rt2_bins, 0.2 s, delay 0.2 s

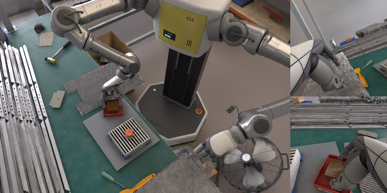R 496 -144 43, 43 34 -84, 62 -78 0, 36, tips 13 15 134, 16 86 136, 7 48 72, -11 44 65. L 598 305 219, 32 -41 -85, -82 33 -47, 22, tips 14 -24 134, 17 -78 136, 7 -47 80, -11 -43 71. Base. Camera 977 303 1026, -51 -28 -82, -51 86 2

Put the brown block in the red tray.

0 128 128 151 128 128 128 171 128 128 128 128 128 128 128 128 128 128 128 129 128 128 128 128 128 128 199 128 128 128 128 128 128 128 128 128 128 128 128 128 128 128
